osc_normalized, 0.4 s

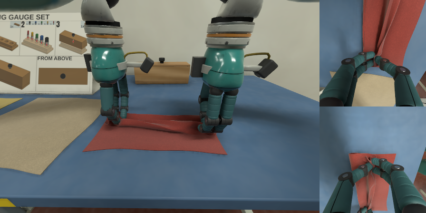R 409 -98 884, 1 0 -100, -100 1 -1, 0, tips 0 -8 145, 12 4 146, -12 5 144. L 446 99 884, 2 4 -100, -100 0 -2, 0, tips 0 13 145, 12 -4 146, -12 -3 147. Base. Head 0 29. Camera 198 0 1042, 88 0 -48, 0 -100 0

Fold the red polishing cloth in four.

[0.038, -0.005, 0.055, 0.000, 0.000, 0.000, 0.99, 0.000, 0.000, 0.000, 0.000, 0.000, 0.000, 0.000, 0.000, 0.000, 0.044, -0.002, 0.059, 0.000, 0.000, 0.000, 1.00, 0.000, 0.000, 0.000, 0.000, 0.000, 0.000, 0.000, 0.000, 0.000, 0.000, 0.000, 0.000, 0.000, 0.000]
